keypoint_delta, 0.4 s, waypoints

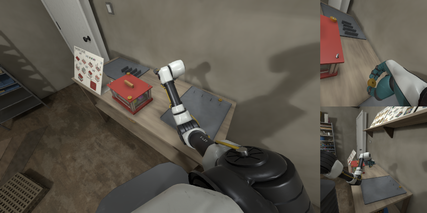R 64 463 604, -1 100 8, -5 -8 100, 22, tips 15 26 124, 24 62 125, 6 64 125, -10 41 59, -22 41 54. Base. Camera 637, 1 76 65, 100 -1 0

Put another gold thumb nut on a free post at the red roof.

R404482507498498517486500484t499506498i500497499m500497499r500500500l500500500
